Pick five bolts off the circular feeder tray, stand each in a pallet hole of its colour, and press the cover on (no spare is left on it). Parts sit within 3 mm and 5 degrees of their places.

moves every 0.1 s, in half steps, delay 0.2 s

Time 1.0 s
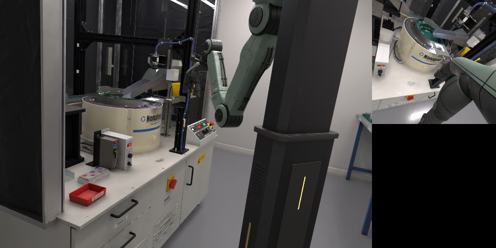C512 R515539619500600500454500589115t519487648i527625649m505626650r484626645e554552548

hold
Rm500498500
Ri497500500m500477498r500488501
Ri495500500m501448482r500451492
Ri493500499m502435455r502430465
Rm502452449r503439438
Rm502479463r504471444
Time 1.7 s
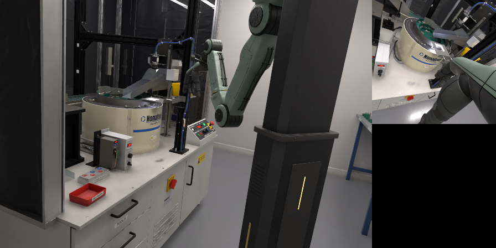C512 R515540619500600500454500589099t519487648i524624649m506587641r483593643e554552548

Rm501495485
Rm501498492
Ri499500500m500500494
R514502501500504500500t500503501i500497500m500500496r500500499
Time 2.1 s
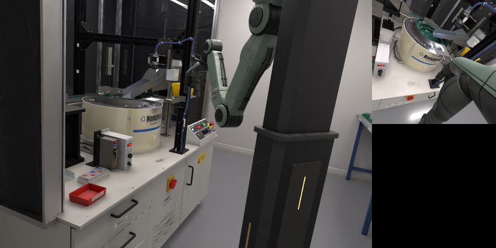C512 R515539619500600500454500589081t520487647i520621650m508553595r487548581e554552548

R538504503500510500500t500507501i500494500
R566506504500516502500t500510501i500491500
R588508505502522502500t500511501i500491500
R600508504502526500500t500510500i500490500
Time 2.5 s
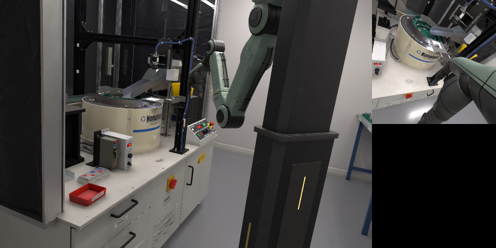C512 R521540619500600500459500591073t520492649i520615650m508553590r487548580e556552547

R606508504500528500500t500511500i500489500
R608510504500530500500t500510500i500489500
R606510504500530498500t500510500i500489500
R606508500500530498500t500510500i500489500
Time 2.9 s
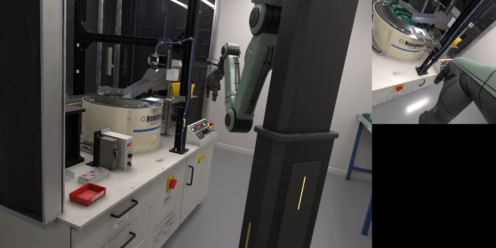C512 R544542620498600501478499598053t520505649i520602650m508552590r487548580e564555543

R608508498502530498500t500509500i500489500
R608508498502532496500t500509500i500489500
R608506496502532496500t500510500i501489500
R608504494502530496500t500510500i500494500
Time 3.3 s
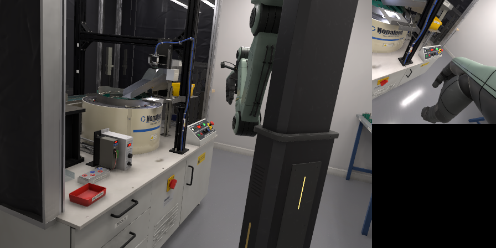C512 R568544620498600502502498600035t520517649i520589650m508552590r487548580e571557538

R608506494502530496500t500510500i501494500
R608506492502532496500t500511500i500496500
R606504490504532498500t500502499i500494499m500500499r500500499
R606502488504530498500t500506498i501491498m500500497r500500497
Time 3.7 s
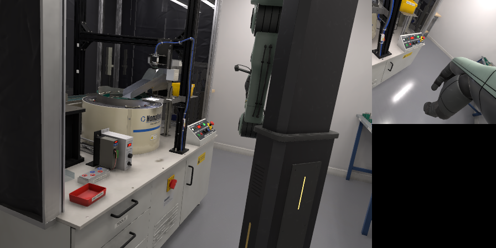C512 R592545619500600504525496597019t520529649i521580650m508552590r487548580e576557535

R608504486504530496500t500502500i500499500m500501500r499500500
R608504486504530496500t500503500i500499500m500500501r500500501
R607504484504530496500t500505499i500498499m500500499r500500499
R601502484506528496500t500501500i500503500m500500501r500500501
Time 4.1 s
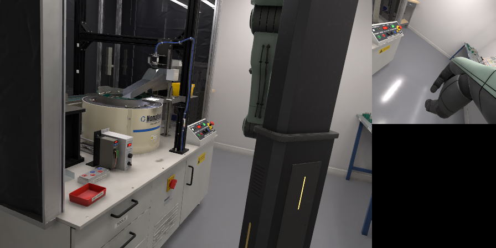C512 R616546616502600506547494588010t520534648i521574650m508553588r486548579e581557534

R592502485506524496500
R574502487504520498500
R556500490502516498500
R534500495502510498500
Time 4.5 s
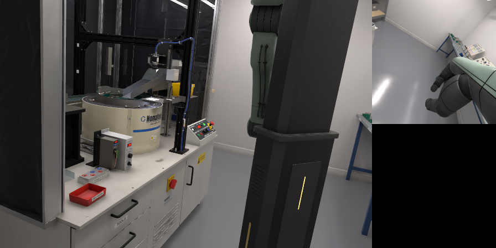C512 R637547612504599510563490577010t520536648i521577650m508553590r486548580e586557533

R512500500
hold
hold
hold
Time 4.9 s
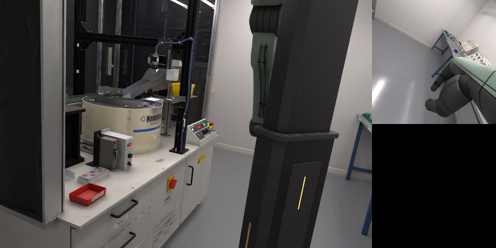C512 R644547611505599510567489573011t520535648i521577650m508553590r486548580e588556533

R500510500e498510500
R500526500e498526500
R500540500e498538498
R500550500e494542494
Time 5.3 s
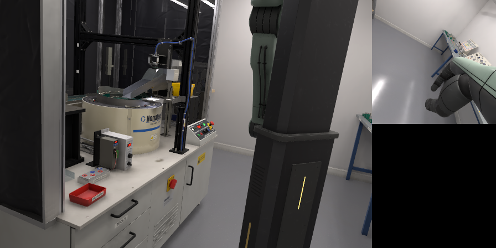C512 R643549611506599510567489573011t520535648i521577650m508553590r486548580e588557533

R500546500e496542494
R500540500e498540500
R500538500e500540500
R500538500e500540500
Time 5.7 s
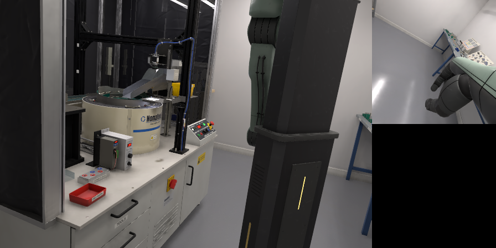C512 R643559611506599510567489573011t520535648i521577650m508553590r486548580e587566532

R500532500e502538504
R500520500e506532510
hold
hold
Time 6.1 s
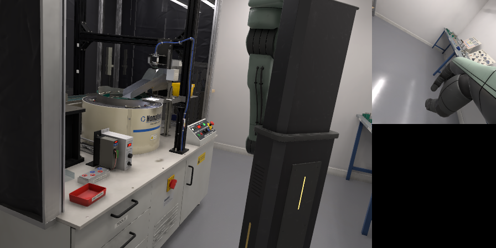C512 R643567611506599510567489573011t520535648i521577650m508553590r486548580e587575532

hold
hold
hold
B502500499
